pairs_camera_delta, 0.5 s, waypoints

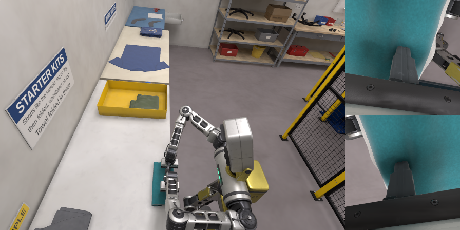R -30 387 1321, -11 72 69, -99 -7 -9, 0. L -27 498 1205, -11 72 68, 99 6 9, 0. Base. Camera 2010, 11 -72 -68

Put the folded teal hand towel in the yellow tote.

R: position x=-1 y=+1 z=+1 rotation rx=+0.0 ry=+0.3 rz=-0.3 | L: position x=-1 y=+2 z=+1 rotation rx=+0.0 ry=+0.3 rz=-0.3 | base forward=+3 left=+0 turn_left=+0.0
